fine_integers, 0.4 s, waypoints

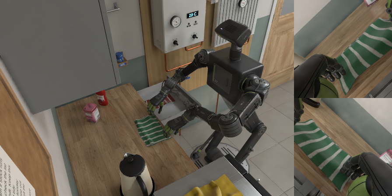R 473 -184 937, 27 6 -96, 93 22 28, 49, tips 14 15 125, 21 79 126, 4 79 126, -13 79 122, -27 82 109. L 477 24 935, 26 -5 -96, -94 20 -27, 50, tips 15 -14 124, 21 -79 125, 4 -79 125, -13 -80 121, -28 -81 109. Base. Camera 939 875 2002, -28 -73 -62, -90 43 -9
47305,-18366,93695,18286,23162,3270,4932,1446,1497,12474,2099,7911,12555,405,7946,12568,-1256,7934,12183,-2718,8183,10940,47744,2355,93484,-18561,22935,-3032,5006,1458,-1433,12426,2096,-7930,12503,387,-7947,12516,-1301,-7999,12118,-2753,-8132,10938,0,0,0

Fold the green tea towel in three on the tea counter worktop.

47358,-18149,91472,18263,23140,3318,4956,1456,1473,12474,2095,7882,12557,409,7901,12564,-1253,7953,12186,-2799,8173,10942,47913,2473,91539,-18553,22932,-3050,5012,1472,-1408,12426,2093,-7950,12504,391,-7954,12512,-1298,-8018,12121,-2748,-8152,10935,-6,4,0
